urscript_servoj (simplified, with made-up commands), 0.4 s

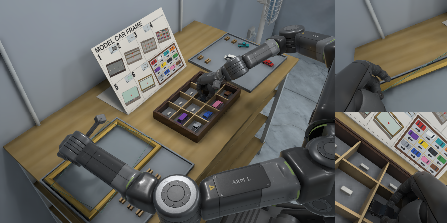R joints 66 45 -81 116 30 -80 81, 489 -160 31, 5 1 -100, 99 -13 4, 7, tips 15 30 124, 16 60 125, 7 45 62, -10 43 56, -22 42 50. L joints 84 46 -84 52 102 -48 2, 670 353 95, -2 -31 -95, -100 5 0, 55, tips 15 1 124, 15 -94 125, 6 -44 74, -10 -40 66, -22 -39 60. Torso joints 265. Base. Camera 129 701 868, 38 -60 -71, -85 -52 -1
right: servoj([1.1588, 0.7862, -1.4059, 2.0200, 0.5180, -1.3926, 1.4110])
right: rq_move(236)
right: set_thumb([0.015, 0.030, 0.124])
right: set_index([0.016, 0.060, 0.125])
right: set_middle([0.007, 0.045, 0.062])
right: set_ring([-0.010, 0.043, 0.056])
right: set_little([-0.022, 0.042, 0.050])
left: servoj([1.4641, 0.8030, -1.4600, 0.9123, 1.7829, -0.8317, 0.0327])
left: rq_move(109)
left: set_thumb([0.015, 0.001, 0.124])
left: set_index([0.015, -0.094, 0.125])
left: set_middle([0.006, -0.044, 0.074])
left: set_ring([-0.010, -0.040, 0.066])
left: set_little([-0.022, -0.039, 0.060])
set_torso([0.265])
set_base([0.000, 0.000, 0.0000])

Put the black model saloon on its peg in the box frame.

right: servoj([1.1577, 0.7861, -1.4064, 2.0192, 0.5172, -1.3914, 1.4114])
right: rq_move(222)
right: set_thumb([0.015, 0.027, 0.124])
right: set_index([0.015, 0.064, 0.126])
left: rq_move(110)
left: set_thumb([0.015, 0.001, 0.125])
left: set_index([0.015, -0.095, 0.126])
left: set_middle([0.006, -0.043, 0.073])
left: set_little([-0.021, -0.039, 0.060])
set_base([0.000, 0.000, 0.0001])
